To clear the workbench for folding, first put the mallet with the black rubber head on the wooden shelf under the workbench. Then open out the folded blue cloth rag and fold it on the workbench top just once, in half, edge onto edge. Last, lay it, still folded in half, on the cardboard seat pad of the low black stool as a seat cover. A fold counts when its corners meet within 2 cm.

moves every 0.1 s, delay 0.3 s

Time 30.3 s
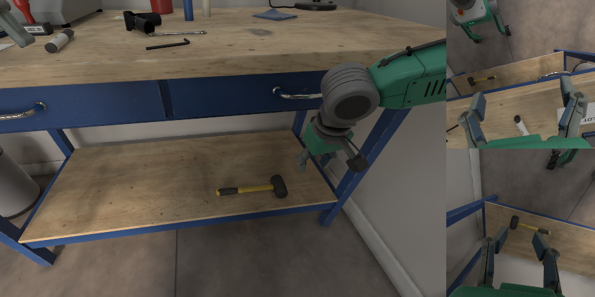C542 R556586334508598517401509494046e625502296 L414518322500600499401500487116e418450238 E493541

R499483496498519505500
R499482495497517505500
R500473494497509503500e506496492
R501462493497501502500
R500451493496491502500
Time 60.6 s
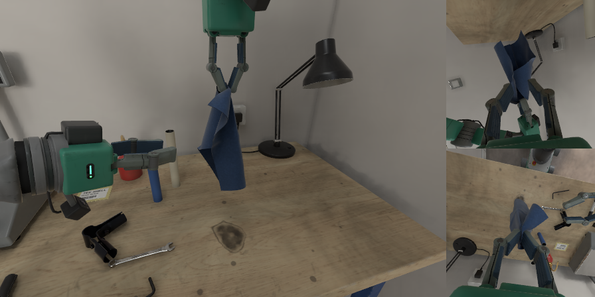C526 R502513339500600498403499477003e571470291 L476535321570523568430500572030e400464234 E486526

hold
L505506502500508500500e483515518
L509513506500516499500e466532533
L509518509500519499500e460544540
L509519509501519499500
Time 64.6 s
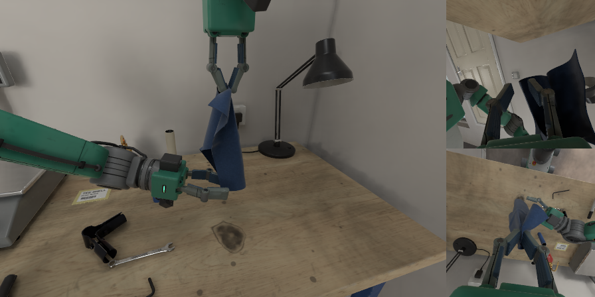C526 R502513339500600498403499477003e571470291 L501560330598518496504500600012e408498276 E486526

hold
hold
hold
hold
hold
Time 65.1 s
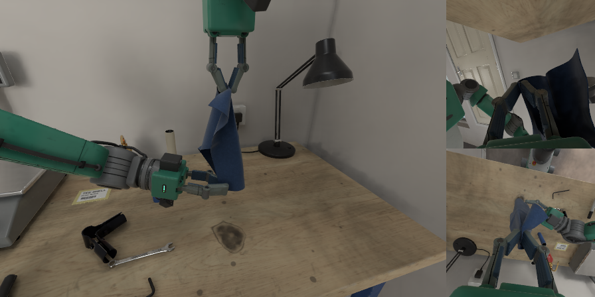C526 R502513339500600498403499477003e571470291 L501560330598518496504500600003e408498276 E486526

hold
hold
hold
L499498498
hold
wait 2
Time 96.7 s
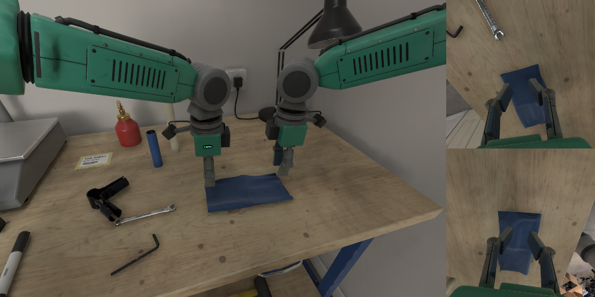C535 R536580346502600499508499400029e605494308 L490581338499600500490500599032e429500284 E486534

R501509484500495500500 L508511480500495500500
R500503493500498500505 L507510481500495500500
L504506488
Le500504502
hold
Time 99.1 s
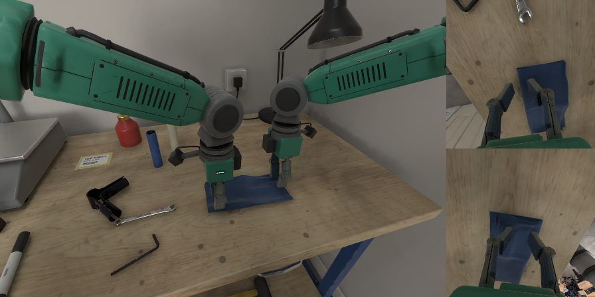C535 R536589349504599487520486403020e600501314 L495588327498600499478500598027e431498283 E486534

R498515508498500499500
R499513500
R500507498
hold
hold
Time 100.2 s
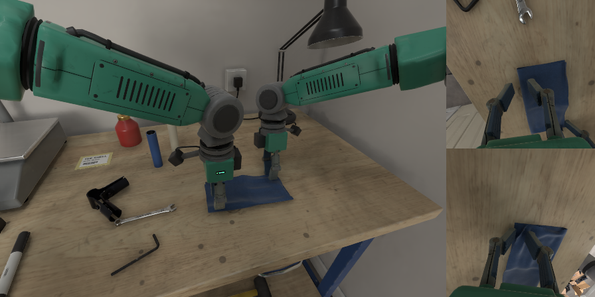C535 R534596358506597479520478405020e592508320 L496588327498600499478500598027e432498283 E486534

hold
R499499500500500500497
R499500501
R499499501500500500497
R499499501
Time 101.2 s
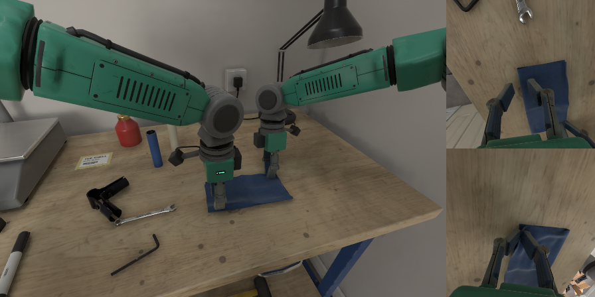C535 R534596359506597478520478405003e592508321 L496588327498600499478500598027e432498283 E486534

R499494499
R499488499e501500500
R500481496501500500500e504495497
R500478491502500500506e507491494
R501483480505500501500e514487490
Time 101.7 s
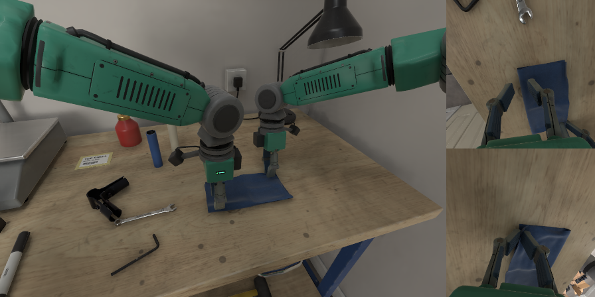C535 R534595359506597478520477405010e592508320 L496588327498600499478500598027e432498283 E486534

R503490471508500502505e521486487
R505495465509500502500e524486485
R505496463509500502505
R504497463509500502500
R503497466509500502500 L499499499
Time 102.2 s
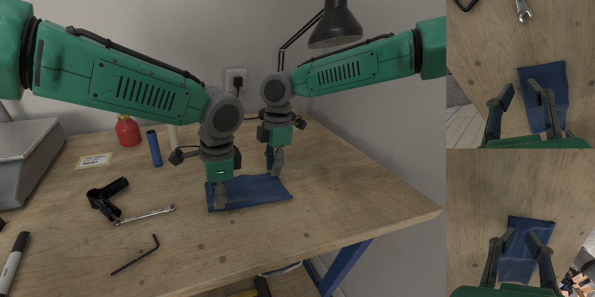C535 R535588351505599487520486403022e601500314 L496588327499600499478500598027e432498283 E486534

R502497478
hold
R500499499
hold
hold
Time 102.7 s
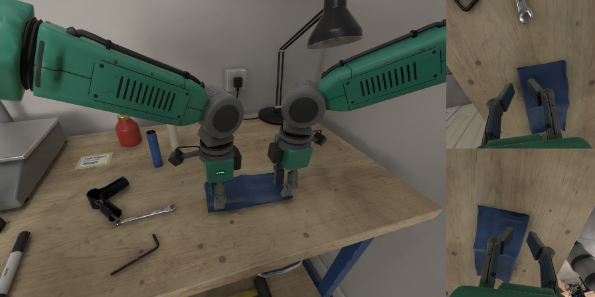C535 R537588337502600500521500402027e607494308 L495588327498600499478500598027e431498283 E486534

R499498498
R499504498 L500504499
R498513499501501500500e497509507 L500513500
R498519499 L500519500
R498516499 L499517500
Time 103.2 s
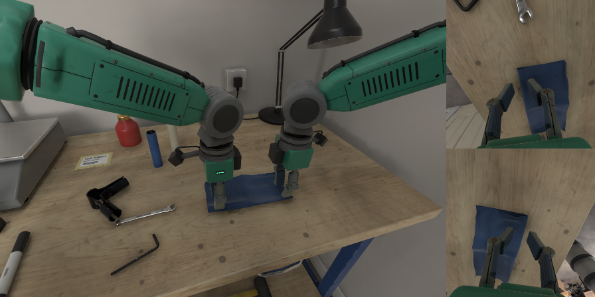C535 R537588337502600499521499402027e607494308 L495588327498600499478500598027e431498283 E486534

R499511498 L500511500
R499506498 L500507499501501500500
R499503498 L499504499
L499501498
R500501499499500500495 L499500499500500500495
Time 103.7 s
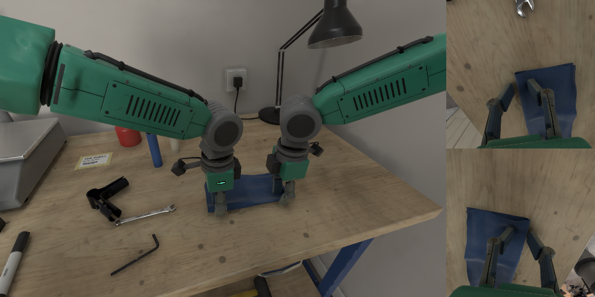C535 R537596337502600500520500402027e605498311 L496596327499600499478500598027e433502285 E486534

R499501501 L499500500
R499501502500500500489 L498500502499500500490
R499501502 L498500502
R499501501499500499493 L499500502500500500494
R499501501 L499499502
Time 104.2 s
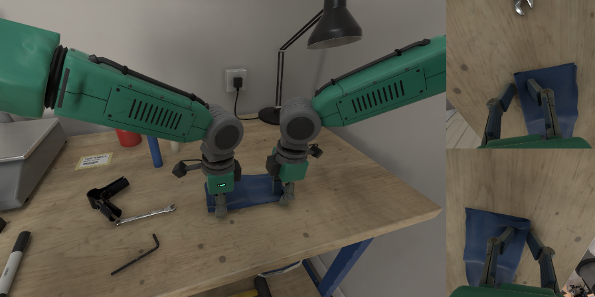C535 R536596337501600500520500402023e604498311 L496597328498600500479499598018e434503285 E486534

R499500501500500500497 L499499502500500499497
R499500502500500500500 L498500502
R500500502 L498499502500500500495
hold
R500500501 L499499500
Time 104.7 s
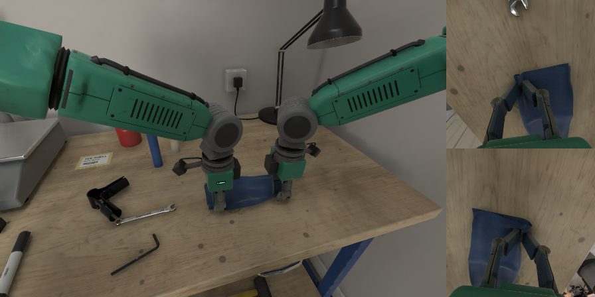C535 R536596339502600500520500402006e604498312 L496597330499600500479500598006e433504286 E486534

hold
hold
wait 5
R499488504 L498487504e498502501
R498475509 L497476509
R496467511500500500495 L496468512
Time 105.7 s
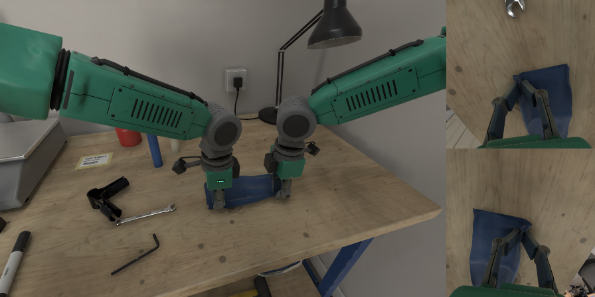C535 R536596340502600500520499402006e604498312 L495597330498600500479500598003e434504286 E486534

R496467510e501495496 L496468510
R497466510e501495496 L496465510
R497463512e500493496 L496463511
R495460511e497490496 L496460511
R493459509e495490496 L493460509
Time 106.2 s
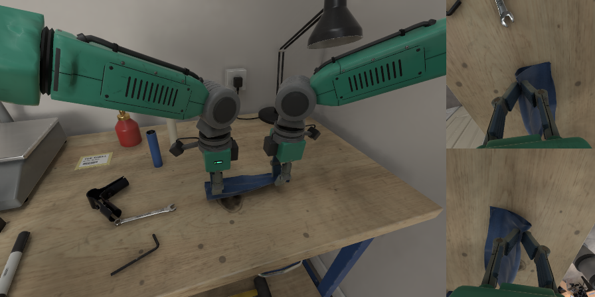C535 R535584344502600500520499402004e604494309 L494584335498600500479500598003e432500284 E486534

R488461504e491490497 L488462504500499500500
R482464500 L482465499
R474468494501499500500 L476468493500499500500
R469470490 L470470488500499500500
R467471488500498500500 L467471486500499500500e472485488
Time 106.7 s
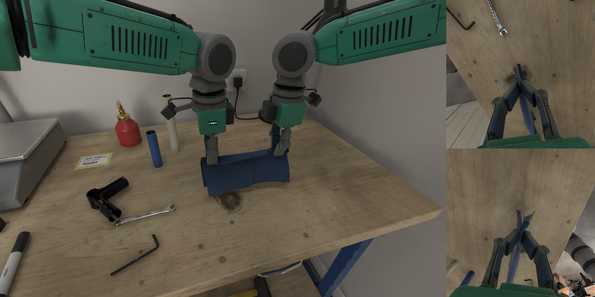C535 R531565349502600499520499402004e601488306 L490565340498600500478500598003e430494280 E486534

R467471488 L467470486500499500500e472487487
R467471488 L467471487499498500500
R468471488500499500500 L468471487
R468471488500498500500e473493500 L468471486
R469474489 L470473487500499500500
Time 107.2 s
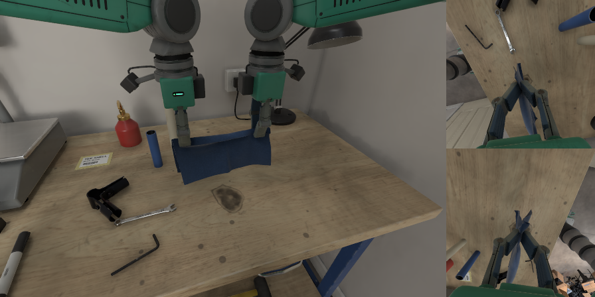C535 R516550345502600500522499402004e589481305 L475550335499600500477499597003e415484273 E486534

R480483493 L480482491
hold
hold
hold
R501499499
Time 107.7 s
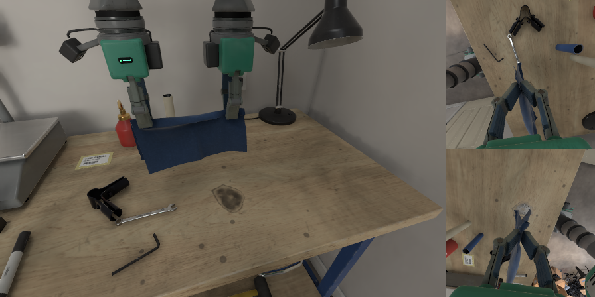C535 R503539340502600500524499403004e580478304 L463539330499600500475500597003e407479266 E486534

hold
hold
hold
hold
hold
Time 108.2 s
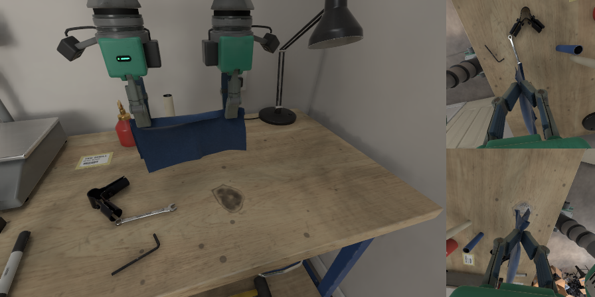C535 R503539340502600500524499403004e580478304 L463539330499600499475500597003e407479266 E486534

hold
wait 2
B499500501
B494503506
B485508513
B474513522
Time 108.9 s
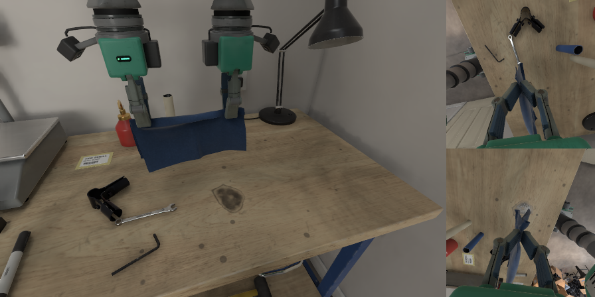C535 R503539340502600500524499403004e580478304 L463539330499600499475500597003e407479266 E486534

B465518531
B456522539
B449525545
B443527550
B439529554
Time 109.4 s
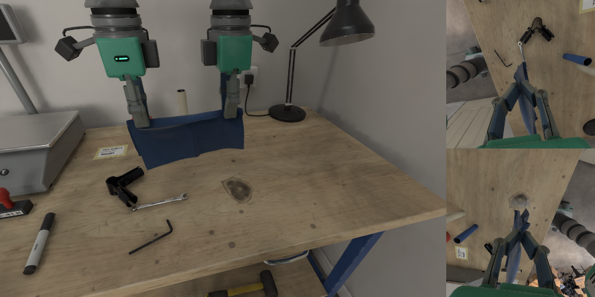C535 R502539340502600499523499403004e575477301 L462539329499600499475500597003e403479260 E486534

B436530556
B434530558
B435529557
B439528554
B444527550
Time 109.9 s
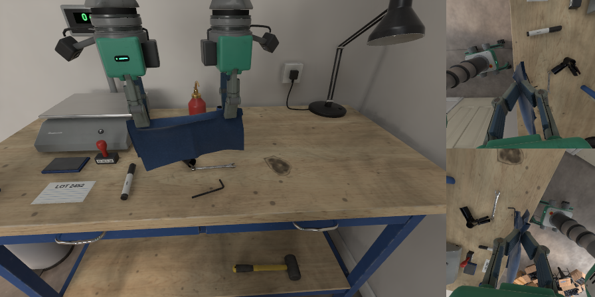C535 R503539340502600500524499403004e580477304 L463539329499600499475500597003e407479265 E486534

B449525545
B456521538
B465517531
B475512523
B485508514
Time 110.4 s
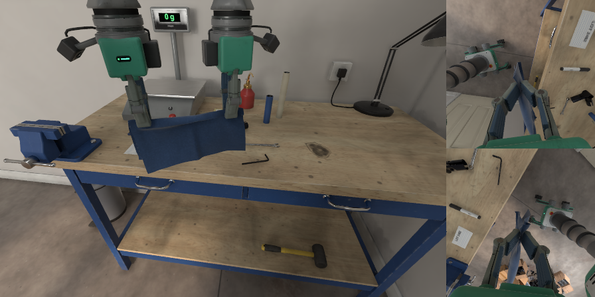C535 R504539341503600500523499403004e579478303 L463539330499600500475500597003e407480263 E486534

B494504507
B500503506
B503506510
B504511517
B505516525
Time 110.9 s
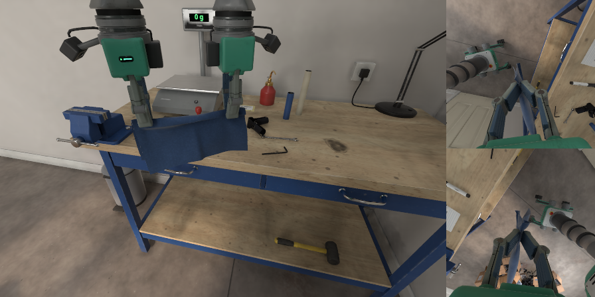C535 R504539341502600500523499403004e581478305 L463539330499600500475500597003e408480267 E486534

B506520533
B507524540
B508528547
B509531553
B510534558
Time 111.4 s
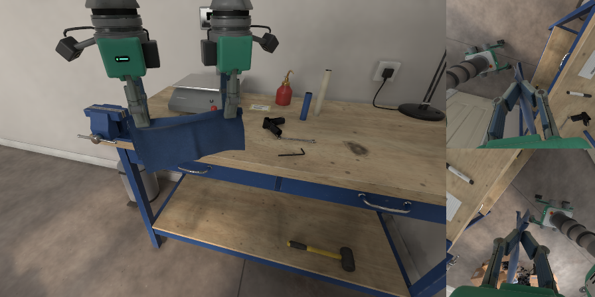C535 R502539340502600500523499403004e574477305 L462539329499600500475500597003e402479264 E486534

B510538564
B510541569
B511544574
B512546578
B512549581
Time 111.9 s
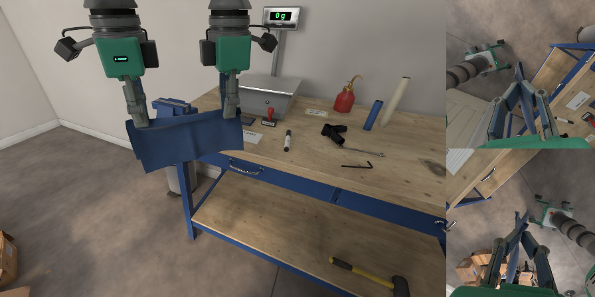C535 R502539340502600500523499403004e578477303 L462539329499600499475500597003e405479265 E486534

B512550584
B513551586
B513552588
B513554590
B513554590
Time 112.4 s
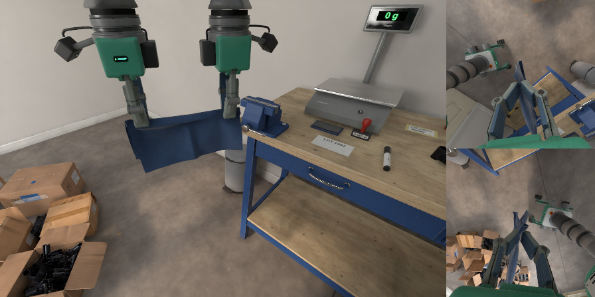C535 R503539340502600499523499403004e573477306 L462539329499600499475500597003e401479262 E486534

B513554590
B512553588
B512553588
B512551586
B512549583
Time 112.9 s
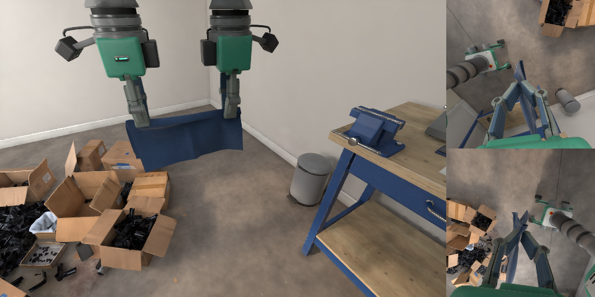C535 R503539340502600499523499403004e573477306 L462539329499600499475500597003e402479262 E486534

B512547579
B512545576
B511542572
B510540567
B509537562
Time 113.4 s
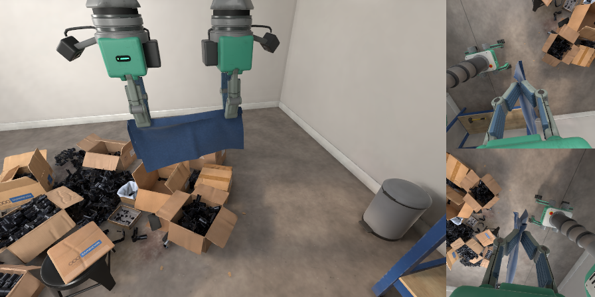C535 R503539340502600500523499403004e575477306 L463539330499600499475500597003e404479263 E486534

B509533556
B508529550
B507525543
B506521536
B505517530
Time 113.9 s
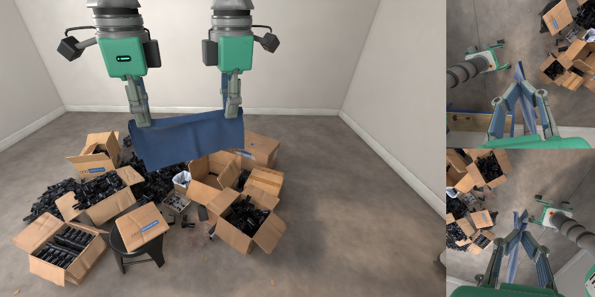C535 R504539340503600500523499403004e578477305 L463539330499600500475500597003e406479264 E486534

B504513522
L503498499500499501500 B503509515
hold
hold
L502499499
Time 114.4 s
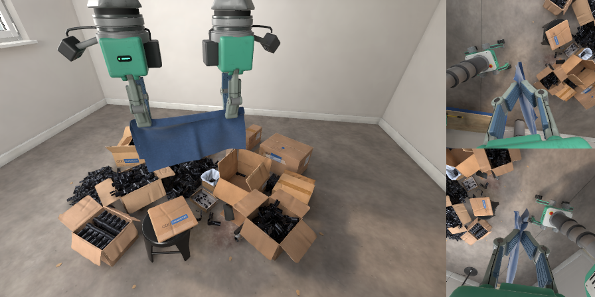C535 R504539340502600500523499403004e581478304 L463539330499600500475500597003e408479266 E486534

hold
hold
hold
hold
hold
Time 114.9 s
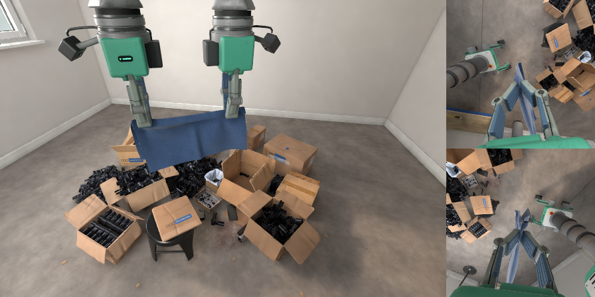C535 R503539340502600500523499403004e580478304 L463539330498600500474500597003e407479266 E486534

hold
hold
E504504
E519522
E540548
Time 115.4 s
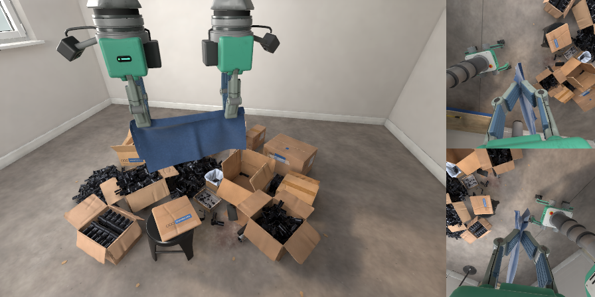C535 R503539340502600500523499403004e580478304 L463539330498600499474500597003e407479266 E486534

E556567
E554566
E537545
hold
hold
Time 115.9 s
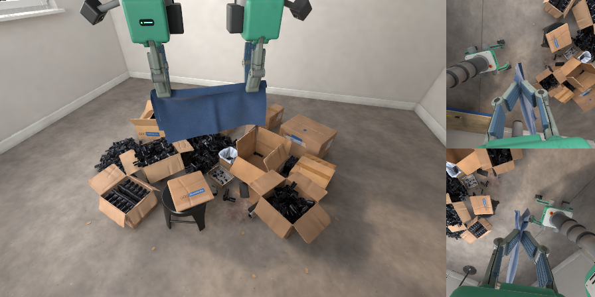C543 R517536341502600499512499401004e589474296 L475536335498600500486500599003e413476278 E493543

hold
hold
hold
hold
hold
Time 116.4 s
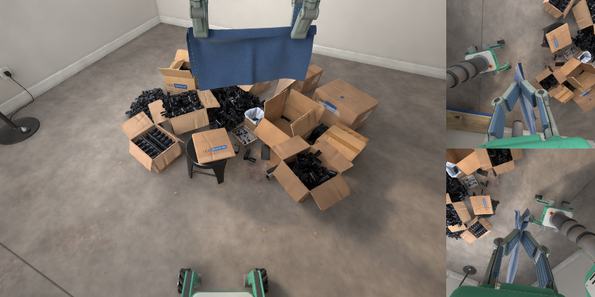C552 R531532340502600499499499400004e597471286 L489532340498600500499500600003e420472291 E500552

B501500500
B506500501
B515499502
B525498504
B534498505
B542498506
B550497507
B557496508
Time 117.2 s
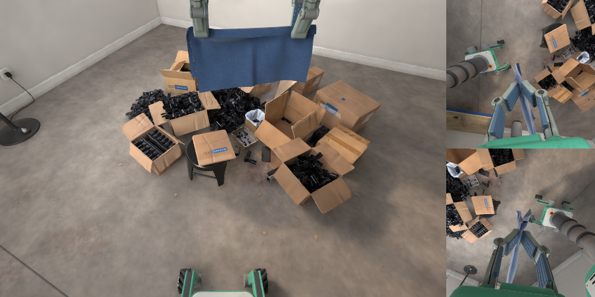C552 R531532340502600500499500400004e597471287 L489532340498600500499500600003e420473292 E500552

B563496509
B568496509
B571496510
B573496510
B574495511
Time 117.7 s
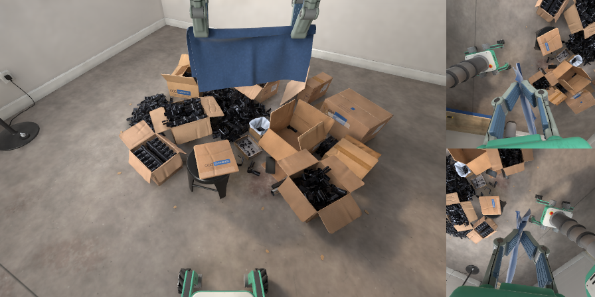C552 R531532340502600499499499400004e597471290 L489532340498600500499500600003e420473295 E500552

B575495511
B573496510
B570496509
B566496509
B561496509
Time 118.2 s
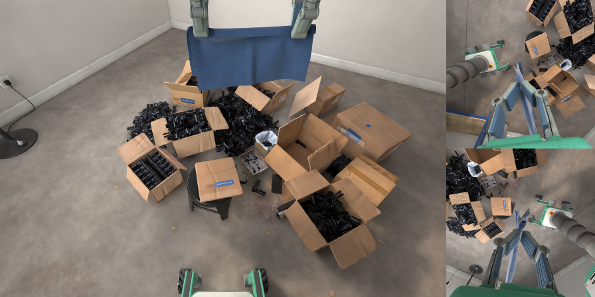C552 R531532340502600499499499400004e597471286 L489532340498600500499500600003e420472291 E500552

B555497508
B548497507
B541498506
B532498505
B522498503
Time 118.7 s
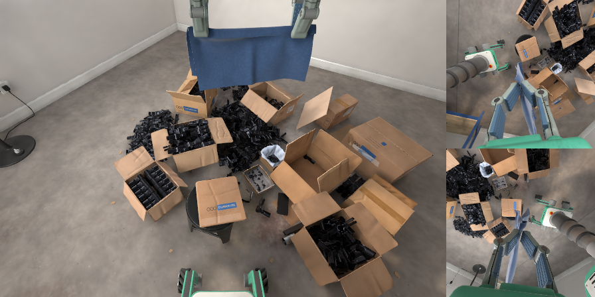C552 R531532340502600499499499400004e597471288 L489533339498600500499500600003e420472293 E500552

B513499502
hold
hold
hold
hold
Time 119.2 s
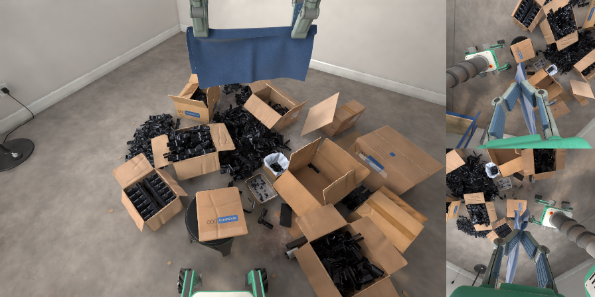C552 R531532340502600499499499400004e597471285 L489532339498600500499500600003e420472291 E500552

hold
hold
hold
hold
hold
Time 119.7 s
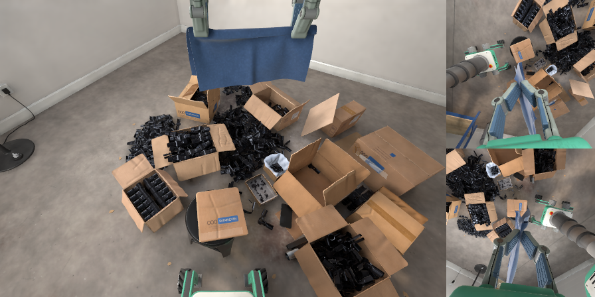C552 R531532340502600499499499400004e597471286 L489532340498600500498500600003e420472291 E500552

R499500499 L499500499
R499503499e498507502 L499503499e501507502
R499508499e499512502 L499508499e501512502
R500513499e499517502 L499513499e501517502
R500517499e499520502 L499517499e501520502
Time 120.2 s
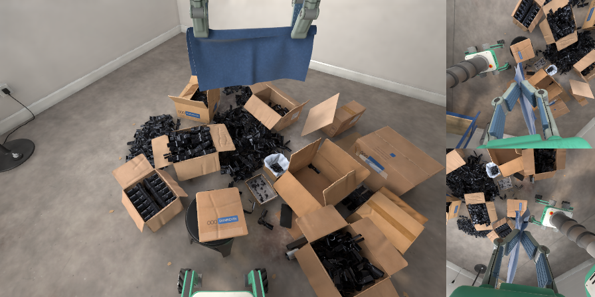C552 R531533340502600499499499400004e597471286 L489533340498600500499500600004e420473291 E500552

R500521498e499523502 L499521499e501523502
R499524498e499525503 L499525499e501525503
R499525499e499525503 L499525498e501525503
R499523499e498524503 L499523499e501524502
R499520499e498523502 L499520499e501523502
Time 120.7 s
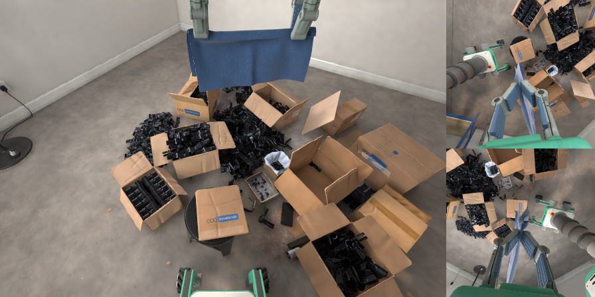C552 R532533340502600499499499400004e597472286 L489533340498600500498500600004e420474292 E500552

R499519498e499523502 L500519499e502523502
R500520499e499523502 L500520498e501523502
R500520499e499523502 L499519499e501523502
R500519499e499523502 L499519499e501523502
R499519499e499523502 L499519499e501523502
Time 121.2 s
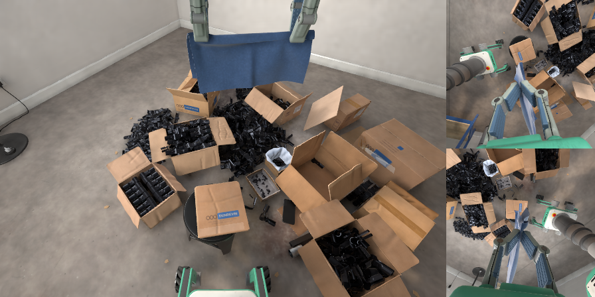C552 R531534340502600499499499400004e597472287 L490534340498600500498500600004e420474292 E500552

R499519499e498523502 L499520498e501523502
R499519499e498523502 L499520499e501523502
R499519498e499523502 L499519499e502523501
R500520498e499523502 L500520499e502524502
R500520499e499523502 L500520499e501524502
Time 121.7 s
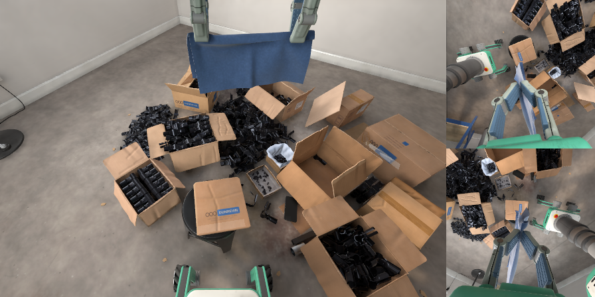C552 R531534340502600499499499400004e597471287 L489534340498600500499500600004e420473292 E500552

R500519499e499523502 L499519499e501523502
R499520499e498523502 L499520499e501523501
R499521499e498524502 L499521499e501524502
R499521499e499524502 L499521499e501524502
R500521499e499524502 L499520499e501524502
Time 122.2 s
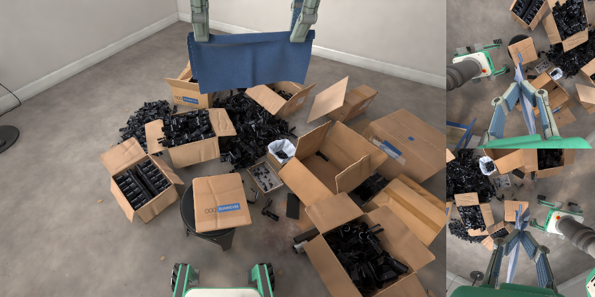C552 R532534340502600499499499400004e597472287 L489534340498600500499500600004e420474292 E500552

R500520499e499524502 L499520499e501524501
R500520499e499524502 L500520499e501524502
R499520499e499523502 L500520499e501523502
R499519499e499522502 L499519499e501523502
R499519499e499523502 L499520499e501523501
